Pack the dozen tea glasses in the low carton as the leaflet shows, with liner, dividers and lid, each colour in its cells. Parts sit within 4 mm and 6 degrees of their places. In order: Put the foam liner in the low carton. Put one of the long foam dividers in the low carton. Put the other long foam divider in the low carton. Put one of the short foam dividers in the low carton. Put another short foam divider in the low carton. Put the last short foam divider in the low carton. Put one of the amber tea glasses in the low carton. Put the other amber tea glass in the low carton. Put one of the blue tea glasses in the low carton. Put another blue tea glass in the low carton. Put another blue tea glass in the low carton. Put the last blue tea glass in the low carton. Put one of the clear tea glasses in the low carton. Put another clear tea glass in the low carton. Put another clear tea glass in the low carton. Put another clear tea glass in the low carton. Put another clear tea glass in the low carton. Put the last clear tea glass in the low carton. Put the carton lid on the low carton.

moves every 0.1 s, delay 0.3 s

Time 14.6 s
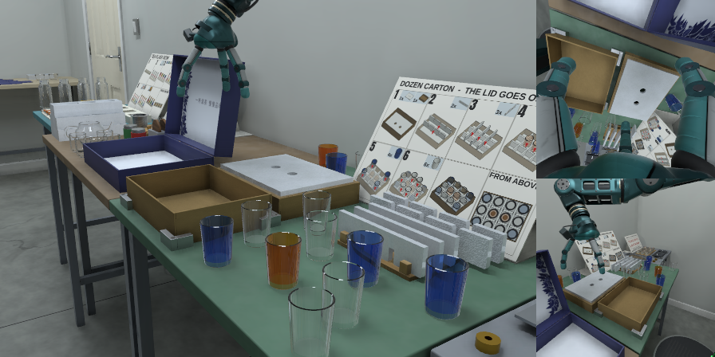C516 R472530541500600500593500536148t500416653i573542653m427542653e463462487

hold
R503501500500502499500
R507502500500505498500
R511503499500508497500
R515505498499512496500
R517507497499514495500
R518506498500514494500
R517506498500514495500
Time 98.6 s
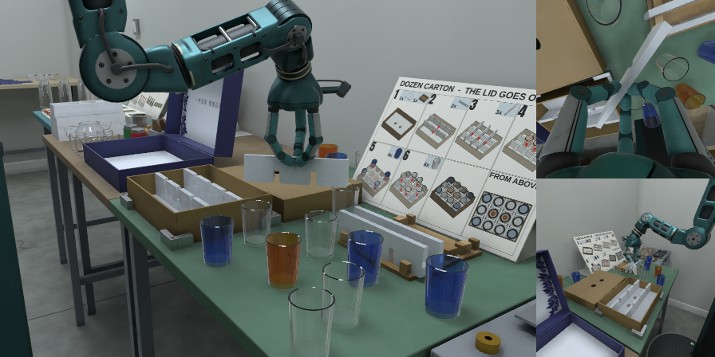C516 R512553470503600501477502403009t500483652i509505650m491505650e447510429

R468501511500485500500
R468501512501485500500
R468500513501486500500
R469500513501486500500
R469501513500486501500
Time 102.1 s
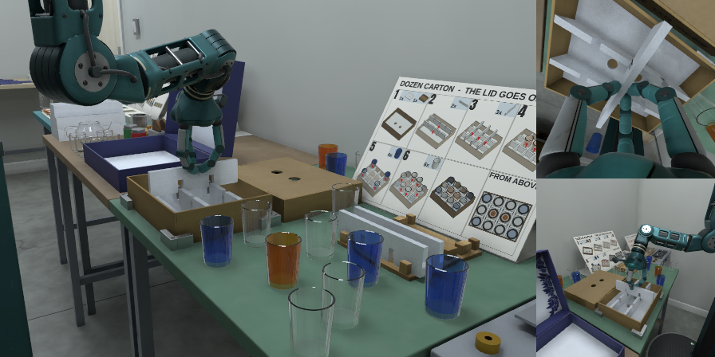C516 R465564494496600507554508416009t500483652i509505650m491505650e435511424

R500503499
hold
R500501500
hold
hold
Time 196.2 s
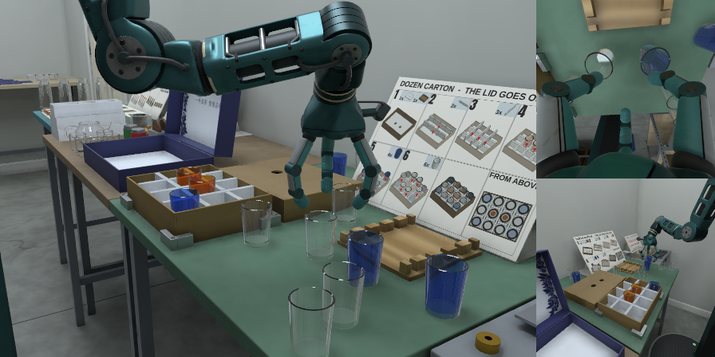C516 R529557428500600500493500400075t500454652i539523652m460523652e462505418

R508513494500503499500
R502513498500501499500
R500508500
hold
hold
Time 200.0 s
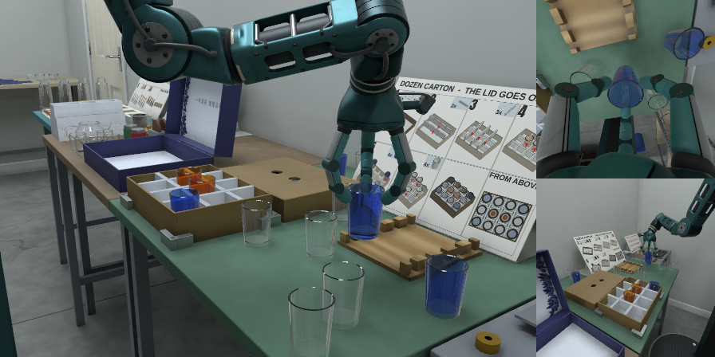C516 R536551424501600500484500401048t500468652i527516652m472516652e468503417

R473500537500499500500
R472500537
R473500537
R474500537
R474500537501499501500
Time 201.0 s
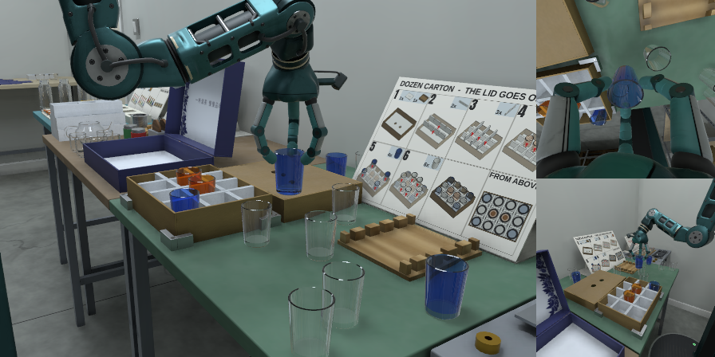C516 R507549463500600500485500401048t500468652i527516652m472516652e445509426

R475501534
R480505527501499500500
R486508519
R493511510t500507498i492494497m509493497
R498511503i492494497m509493497
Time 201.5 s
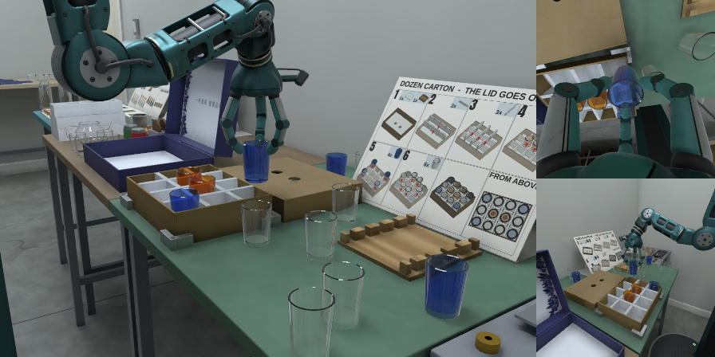C516 R494550481500600499487499401048t500468652i527516652m472516652e440510426

R500507500i492494497m509493497
Ri492494497m509493497
Ri492494497m509493497
Ri492494497m509493497
R500500500i492494497m509493497
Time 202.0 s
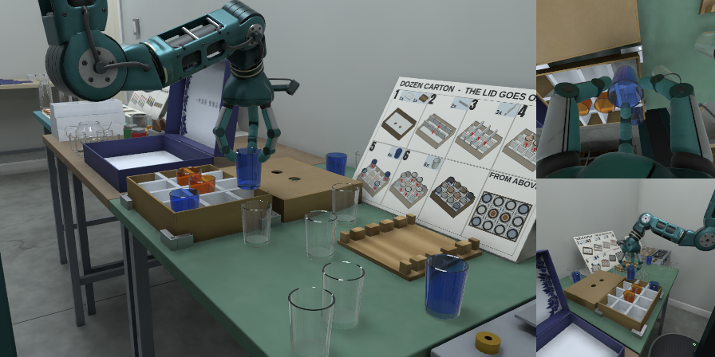C516 R492554483500600500487500401048t500468652i527516652m472516652e439510426

R500502499i492494497m509493497
R500505499i492494497m509493497
R501506499i492494497m509493497
R501505499i492494497m509493497
R500505499i492494497m509493497
R500505499i492494497m509493496
R500506499i492494497m509493496
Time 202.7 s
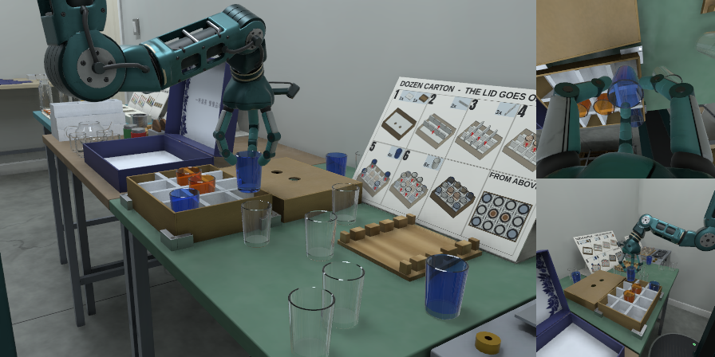C516 R492556483500600500487500401048t500468652i527516652m472516652e439510426

R500506500i492494497m509493497
R500506500i492494497m509493497
R500505500i492494497m509493497
R500505500i492494497m509493497
R500505500i492494497m509493497
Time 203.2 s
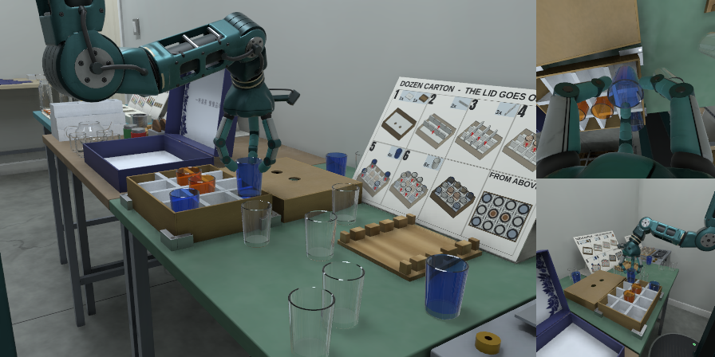C516 R492559483500600500487500401048t500468652i527516652m472516652e438510425

R500505500i492494497m509493497
R500506500i492494497m509493497
R500506500i492494497m509492497
R500505500i492494497m509492497
R500505500i492494497m509492497
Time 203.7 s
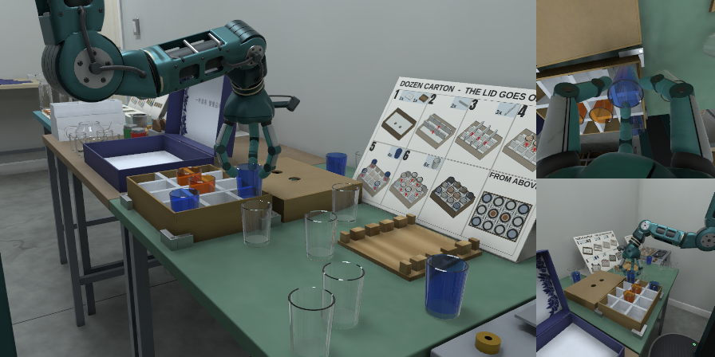C516 R492562483500600500487500401048t500468652i527516652m472516652e438510425

R500505500i492494497m508492497
R500505500i492494497m508492497
R500505500i492494497m508492497
R500505500i492494497m508492497
R500505501i492494497m508492497
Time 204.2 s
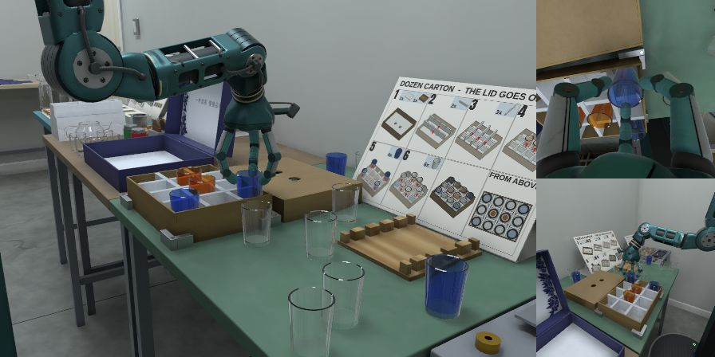C516 R492565483500600500487500401048t500468652i527516652m472516652e438510425

R500505501i492494497m508492497
R500505500i492494497m508492497
R500504500i492494497m508492497
Ri492493497m508492497
R500499500i492494497m508492497
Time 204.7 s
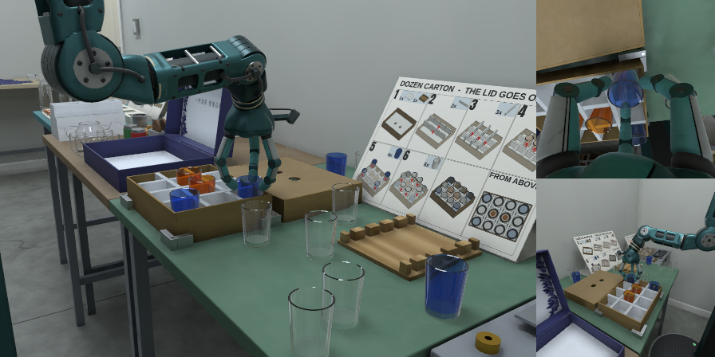C516 R492568483500600500487500401048t500468652i527516652m472516652e438510425

Ri492494497m508492496
R500500500i492494497m508492496
Ri492494497m508492497
Ri492494497m508492497
Ri492494497m508492497
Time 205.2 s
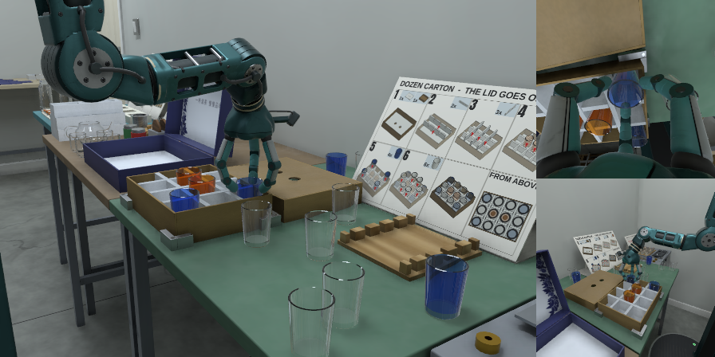C516 R492569483500600500487500401048t500468652i527516652m472516652e438510425

Rt500505499i494495498m506494498
Rt500502499i498498499m502498499
Rt500499500i501500500m499500500
Rt500499500i501501500m499501500
Rt500498500i502501500m499501500
Rt500498500i502501500m498501500
Rt500498500i502501500
Rt500498500i502501500
Rt500498500i502501500
Rm499501500
R500499500t500499500
R500498500
R500496500
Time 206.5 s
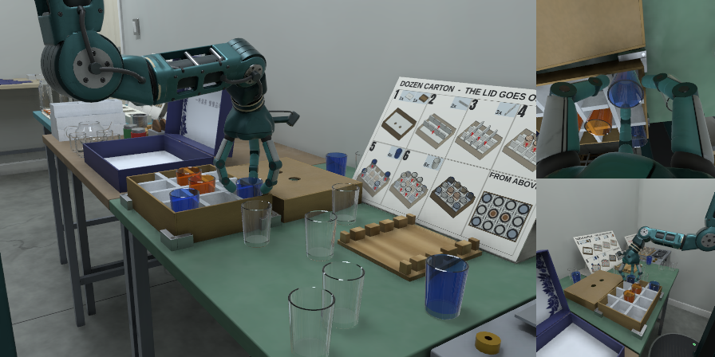C516 R492569483500600500487500401057t500463652i532518652m468518652e438510425

R500493500
R500490499
R500486499
R500483500i501500500
R500482500
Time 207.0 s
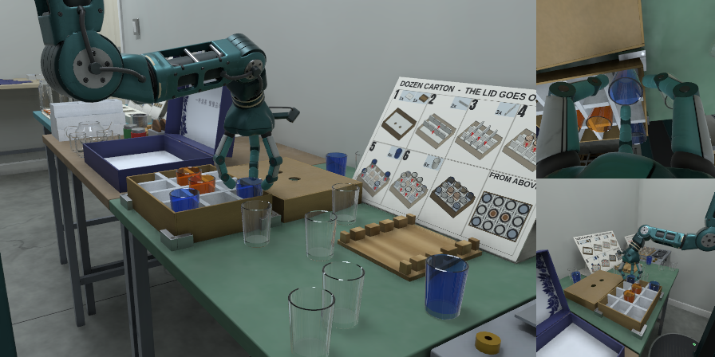C516 R492566483500600500487500401058t500463652i532518652m467519652e438510425

R500484500
R500490500
hold
hold
hold
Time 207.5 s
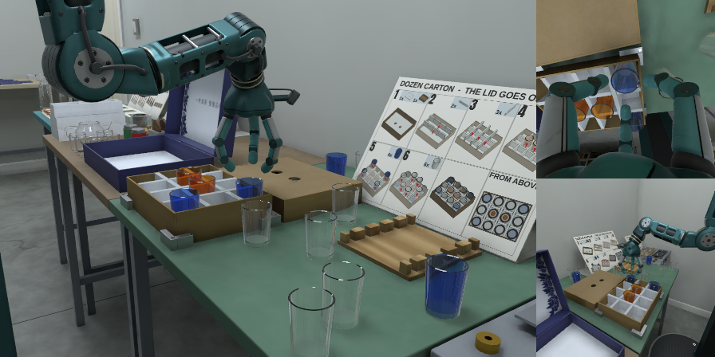C516 R492558483500600500487500401059t500463652i532519652m467519652e438510425

R506500492500502500500t500493500i506503500m495503500
R514500483500505500500t500491500i508504500m492504500
R521500474500507500500
R527500468500509500500
R529500465500510500500
R530499465500510500500
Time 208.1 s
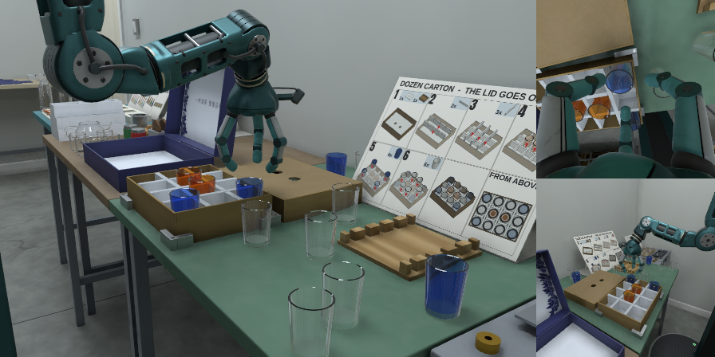C516 R495558479500600500484500401068t500457652i536521652m464521652e438510425

R530499465499509500500i500500501
R530500465499509500500
R529500466499510500500
R529499467499510499500
R528499466499510499500
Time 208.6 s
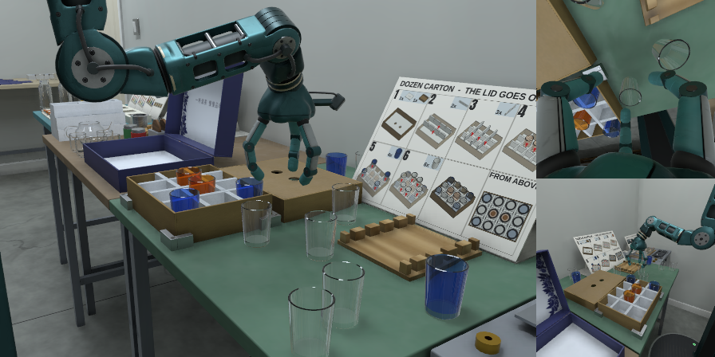C516 R512557459500600500465500406076t500454652i540523652m460523652e444509425

R528500466500510500500
R528500466500510500500
R529500465499510500500
R529500465499510499500
R529500465499509499500
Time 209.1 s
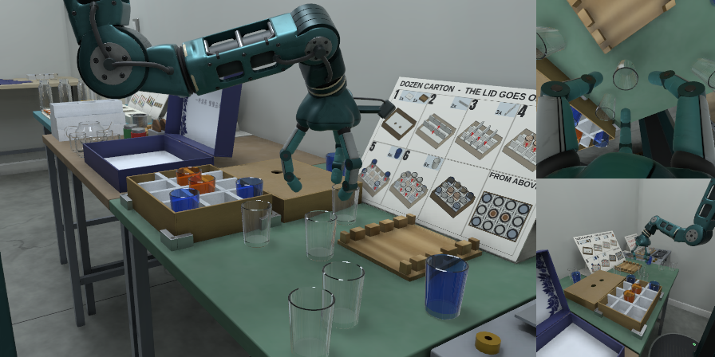C516 R527557441499600501448500414076t500454652i540523653m460523652e454508422

R529500465499509500500
R529499465500510500500
R529499466500510499500
R529499466499510499500
R528500466499510500500
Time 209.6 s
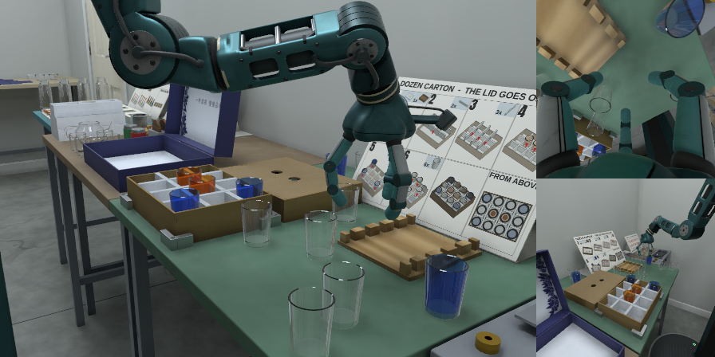C516 R543558421499600500434500425076t500454652i540523653m460523652e468503416

R526501467500509500500
R520505474500507499500
R513510483499505499500
R506513493
R501512499
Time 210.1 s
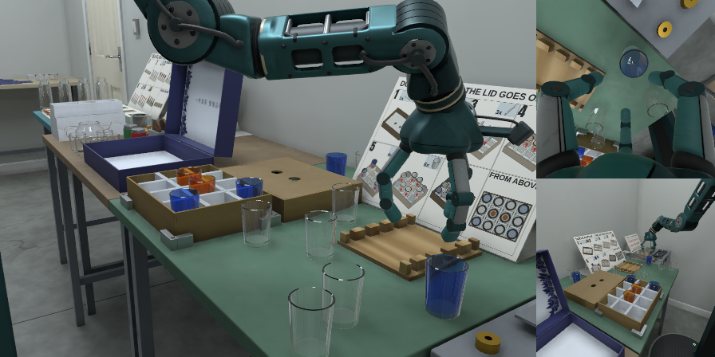C516 R558558403499600501421500438076t500454652i540523653m460523652e482494409

R499507501
hold
hold
R500500500
R500501500
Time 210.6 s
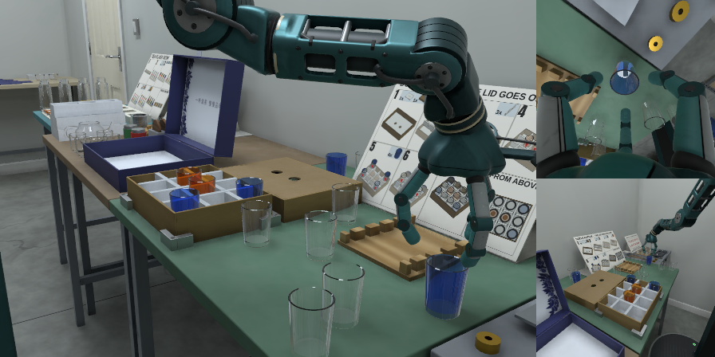C516 R560563400500600500419500441076t500454652i540523653m460523652e484493408

R500504501
R501507501
R501511501
R500514501
R500514501
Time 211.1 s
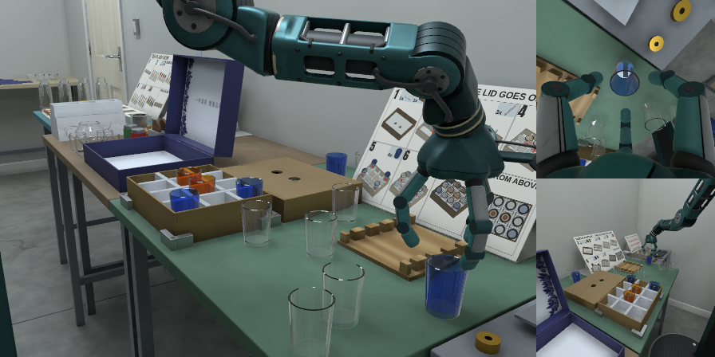C516 R560565400500600500419500441076t500454652i540523653m460523652e484492408

R500511500
R500508499
R499506500
R499503500
hold
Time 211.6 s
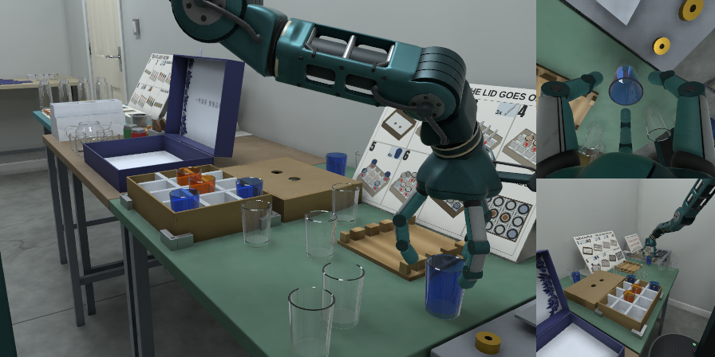C516 R560571401500600500420500441076t500454652i540523653m460523652e486490407

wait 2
Rt500505501i495497500m505497501
Rt500511501i490494500m509495501
Rt500512500i489494499m510494500
Rt500513500i489494500m511494500
Rt500503499i496498499m504498499
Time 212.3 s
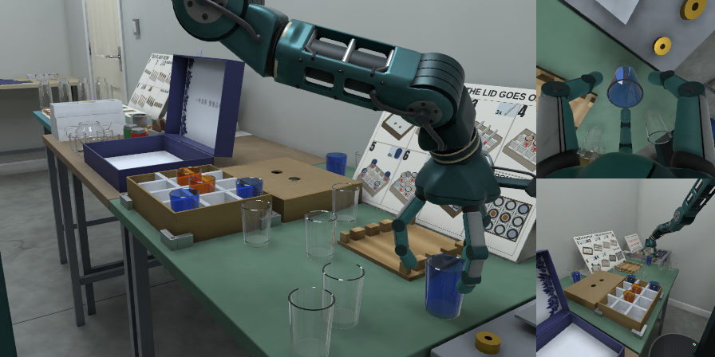C516 R560572400500600500419500441071t500457653i538522653m462522653e487490407

Rt500506498i493496498m507496498
Rt500508497i489494496m511494496
Rt500509497
hold
hold
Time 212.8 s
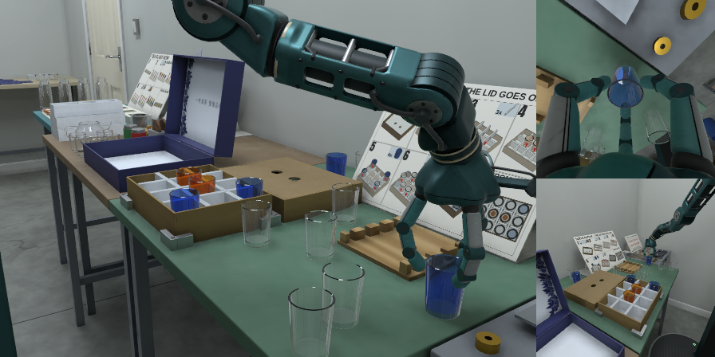C516 R560572401500600500419500441048t500468652i528516652m471517652e487490407

R500496500
R500491500
R500485500
R501479500
R501468499
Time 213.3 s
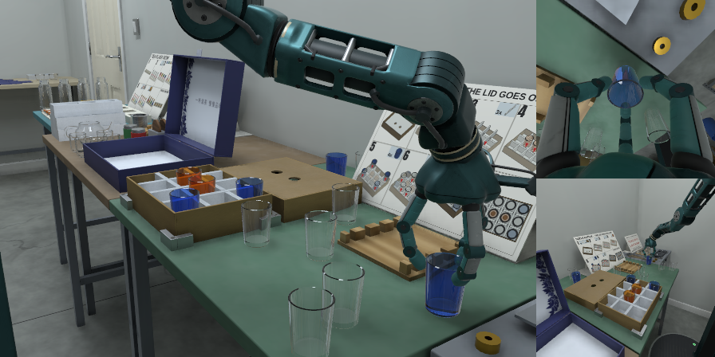C516 R560571401500600500420500441048t500468652i527516652m471516652e486491407

R499460500
R497460502
R493466506
R485476514501496501500
R477487521500492501500
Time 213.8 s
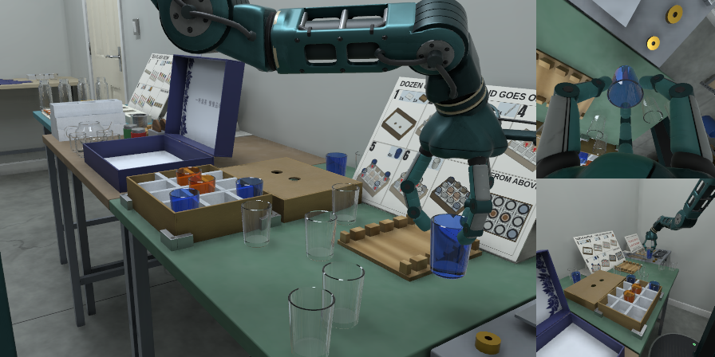C516 R560553401501600500419500441048t500468652i527516652m471516652e482494408

R471495526500490501500
R469499528500490500500
R467500529500490500500
R467499530500490501500
R467499530501491501500
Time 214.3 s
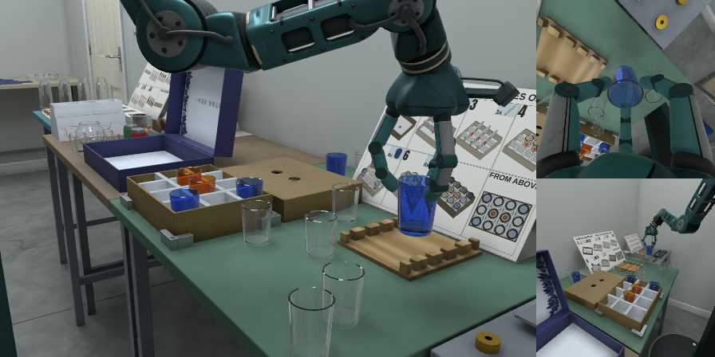C516 R548546412501600500428500431048t500468652i527516652m471516652e471501414

R467500529501491501500
R466500527500490500500
R466500526500490500500
R466500527500490501500
R466500528500490501500
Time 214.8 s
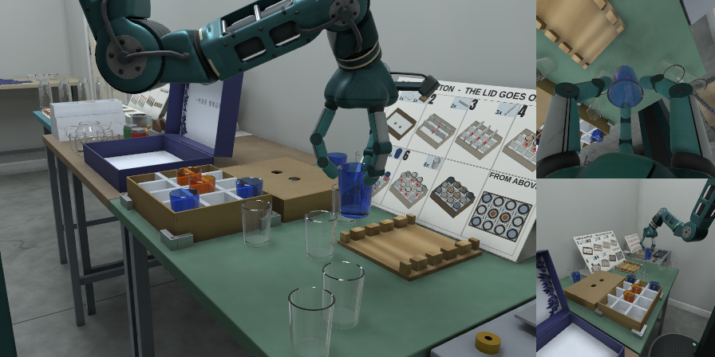C516 R530546428501600500442500419048t500468652i527516652m472516652e456507420

R465499528501491500500
R465499529501491501500
R466501529500490501500
R467502529500490500500
R467501529501491500500
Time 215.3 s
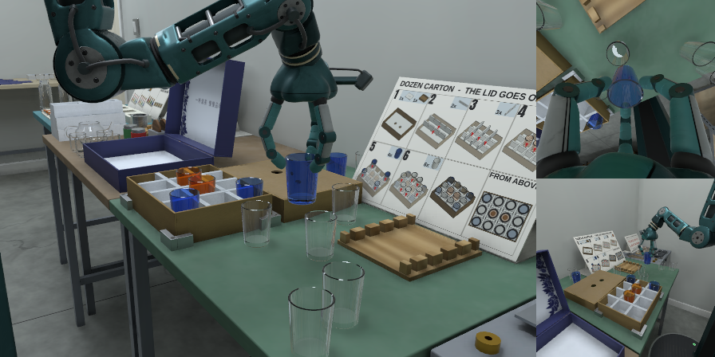C516 R511546443500600500457500410048t500468652i527516652m472516652e441510422

R467499529501491501500
R468499529501490501500
R468499528500490500500
R467498528500490500500
R467498528501491501500
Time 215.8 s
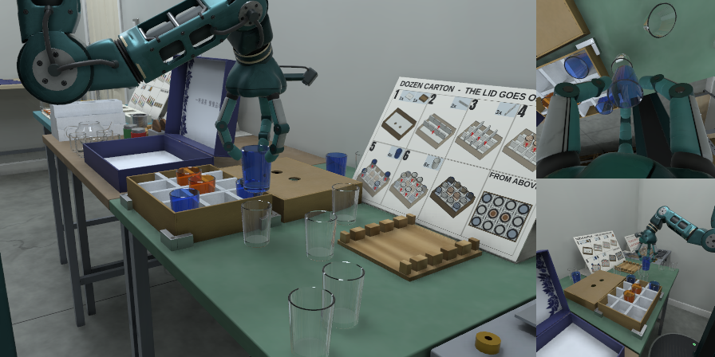C516 R493546459500600500475500403048t500468652i527516652m472516652e430510421

R468499528501491501500
R468500529501490500500
R468501529501490500500
R468501529501490501500
R467501529500490501500
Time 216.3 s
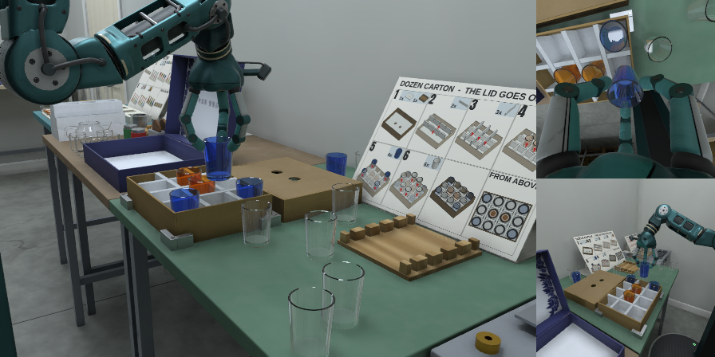C516 R475546474501600499493499400048t500468652i527516652m472516652e427510416

R467500528500491501500
R466500528501491501500t500507498i490494496m510493496
R465500529501490500500
R466500529501490500500
R467500528501491501500m509493497
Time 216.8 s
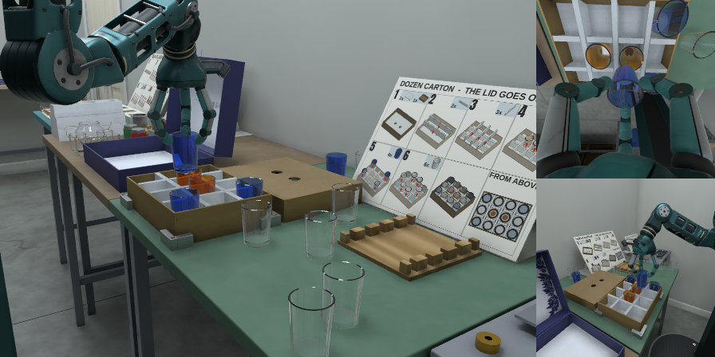C516 R457546490500600499511499401048t500468652i527516652m472516652e431510417

R467499528501491501500
R470501527500491501500m509493497
R479509519500493501500m509493497
R489516509i491494497m509493497
R495517502i491493497m509493497
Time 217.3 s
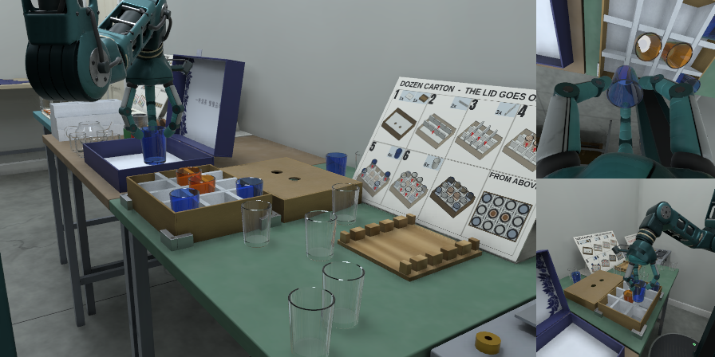C516 R439547505501600500528499404047t500468652i527516652m472516652e434510426

R499514499i491493497m509493497
Ri491493496m509493497
R500502500i491493496m509493497
R500500500i491493496m509493497
R500500500i491493497m509493497
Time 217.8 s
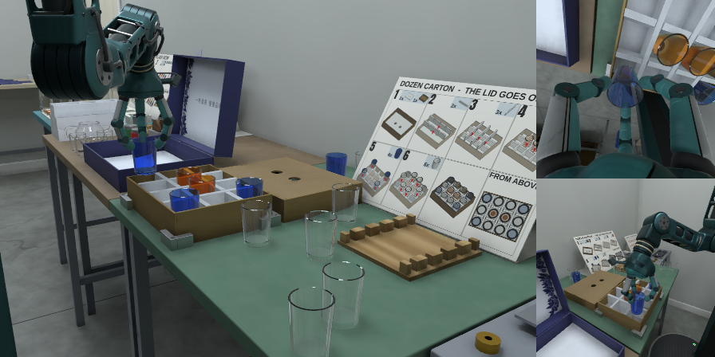C516 R436554507500600500531500405048t500468652i527516652m472516652e434510427

Ri491493497m509493497
R500502500i491493497m509493497
R500505500500499500500i491493497m509493497
R500506500i491493497m509493497
R500505501i491493496m509493497
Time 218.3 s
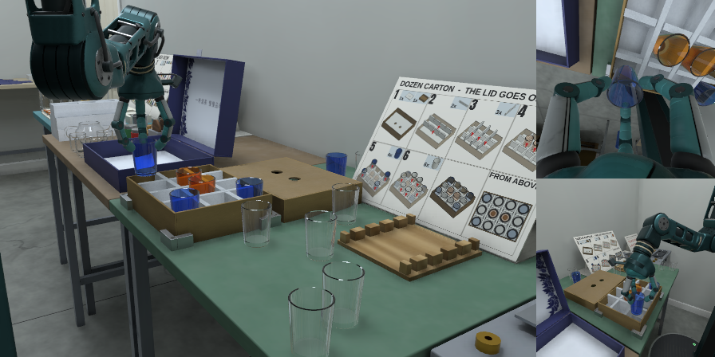C516 R436554507500600500531500405048t500468652i527516652m472516652e434510426

R500505501i491493496m509492497
R500505500i491493496m509492497
R500505500i491493497m509492497
R500505500i491493497m509492497
R500506500i491493497m509492497
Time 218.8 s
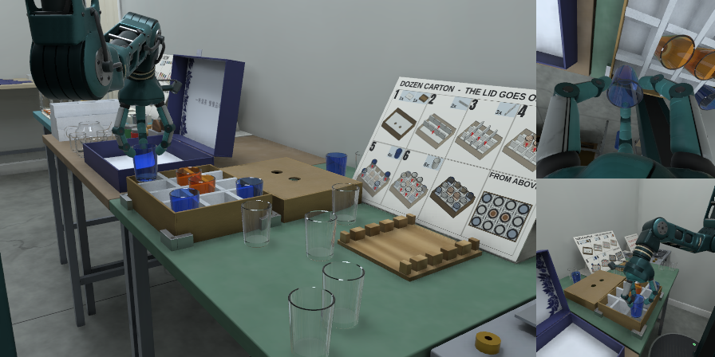C516 R436557508500600500532500405047t500468652i527516652m472516652e434510426

R500506500i491493496m509492496
R500505500i491492496m508492496
R500506500i491492496m508492496
R500506500i491492497m508492497
R500505500i491492497m508492497
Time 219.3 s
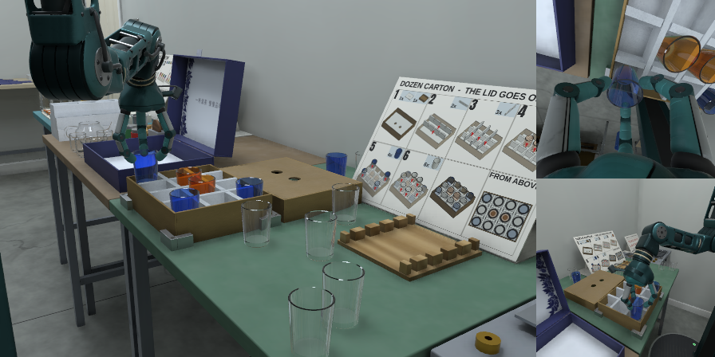C516 R436561508500600500532500405047t500468652i527516652m472516652e434510426

R500505500i491492497m508492497
R500505499i491492496m508492497
R500505500i491492496m508492497
R500505500i491492496m508492497
R500505500t500508498i492492497m508492497
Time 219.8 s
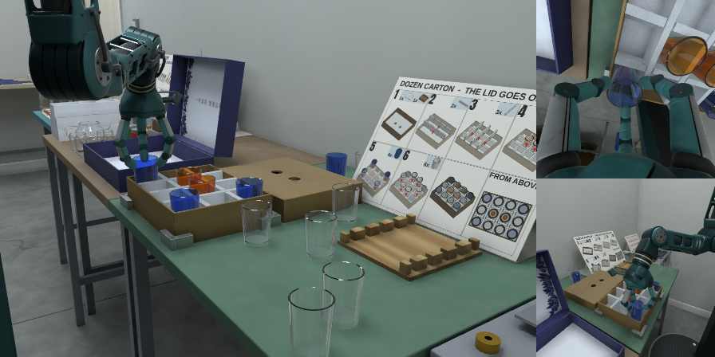C516 R436564508500600500532500405047t500468652i527516652m472516652e434510426

R500506499i492492497m508492497
R501506500i492492497m508492497
R501505500i492492497m508492497
R500505500i492492497m508492497
R500505500i492492497m508492497
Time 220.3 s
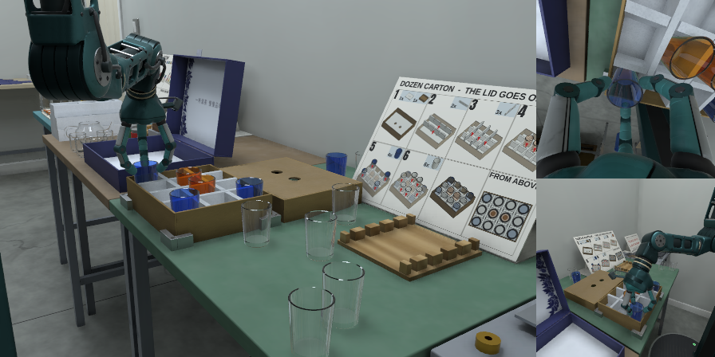C516 R436567508500600500532500405048t500468652i527516652m472516652e434510425

Ri492492496m508492497
R500500500i492492497m508492497
Ri492492497m508492497
Ri492492497m508492497
Ri492492497m508492497
Ri492492496m508492497
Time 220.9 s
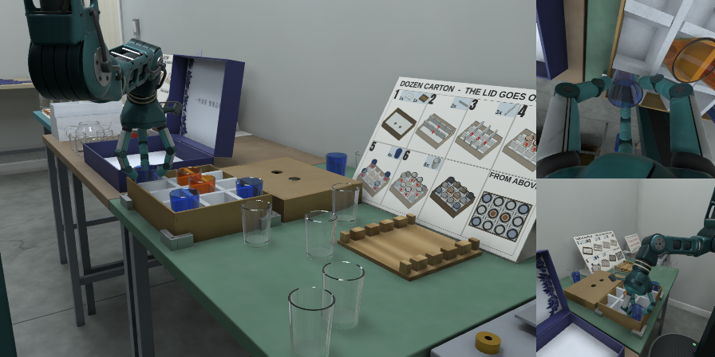C516 R436569508500600500532500405047t500468652i527516652m472516652e434510426

Ri492492496m508492497
R500500500i493493497m507493497
Rt500503499i497497499m503497499
Rt500499500i500500501m499500500
Ri501500500
Rt500498500i501501500m499501500
Rt500498500i502501500m498501500
Rt500497500i503502500m497502500
hold
Rt500498500m499501500
Ri501501500
Rt500499500
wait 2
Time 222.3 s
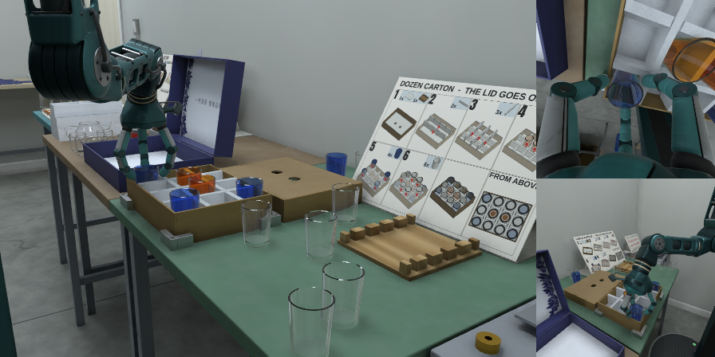C516 R436569508500600500532500405058t500463652i532518652m468519652e434510426

R500498500
R500497500
R500494500
R500490500
R500486500
R500484499
R501483500
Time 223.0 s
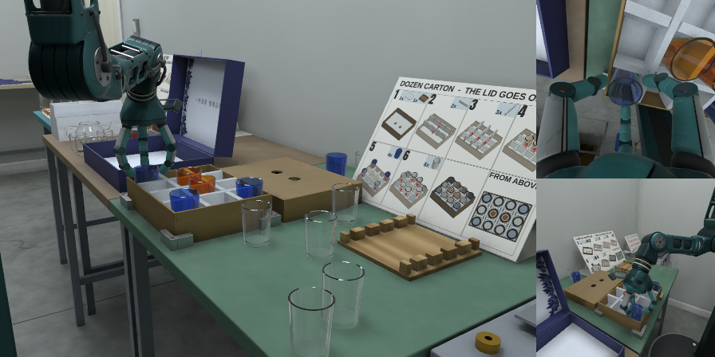C516 R436566508500600500532500405058t500462652i532518652m468519652e434510426

R501483500
R500488500
R500495500
hold
hold
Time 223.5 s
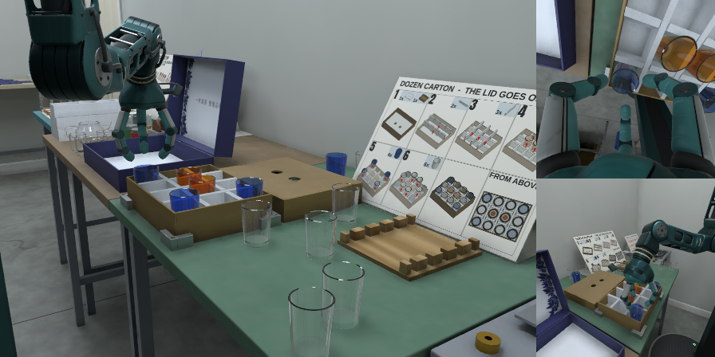C516 R437558508500600500532500405058t500462652i532518652m468519652e434510426

hold
B506500500
B518500500
B533500500
B546500500
B554500500
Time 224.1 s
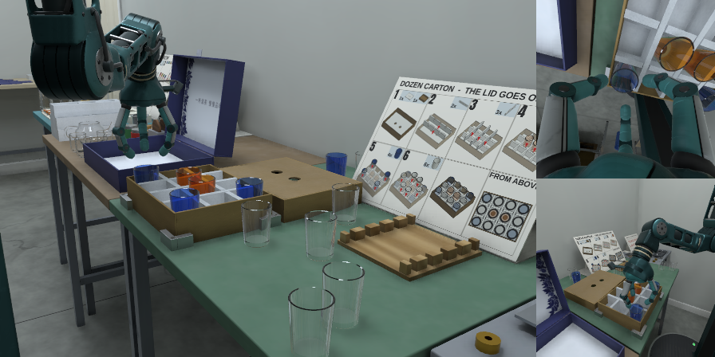C516 R438557509501600500532500405058t500462652i532518652m468519652e436510428

B555500501
B549500501
B539500500
B524500500
hold
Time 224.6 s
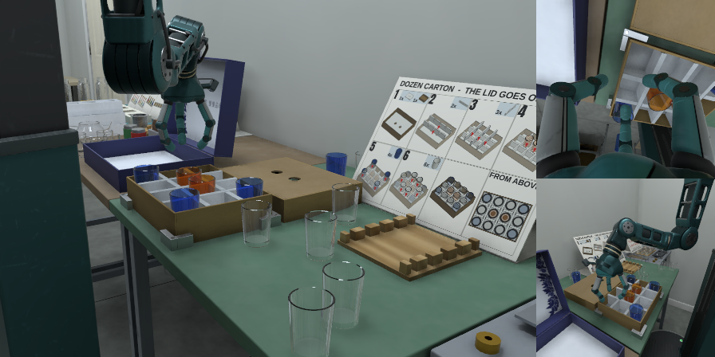C516 R458558530500600499532500405058t500462652i532518652m468519652e455510448

hold
R507499499500502500500t500499500i502501500m499501500 B500500500
R519500503500504500500t500493500i506504500m494504500
R532501509500507500500t500492500i507504500m493504500
R541501511500509500500t500494500
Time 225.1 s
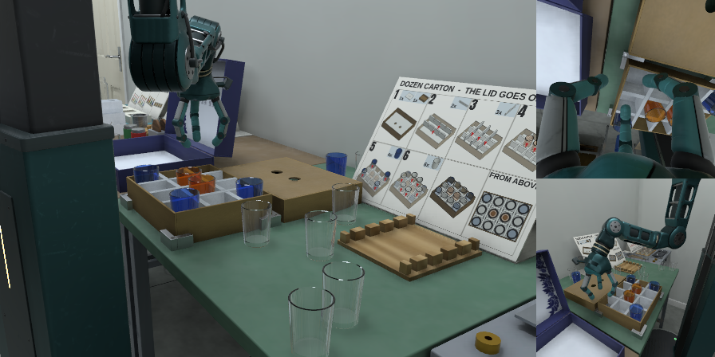C516 R463558533500600500531500405059t500462652i532519652m468519652e460510452

R543500510500509500500
R541499509500509499500
R540498508500509499500
R540499509500509499500
R541500510500510499500
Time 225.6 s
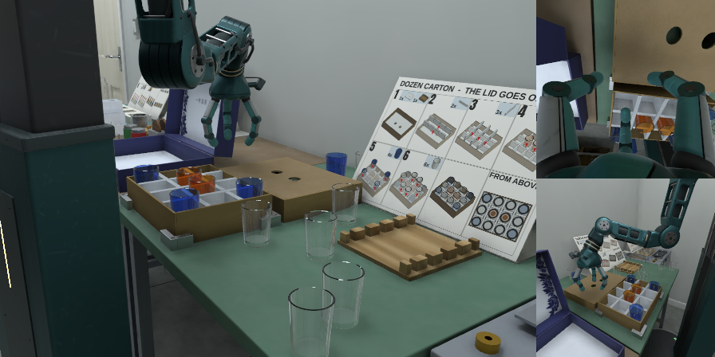C516 R483558538499600500516500401074t500455652i539522652m461523652e463509460

R542500511501510500500
R543499510501509500500
R542499508500509499500
R541499507500509499500
R540499507500509499500
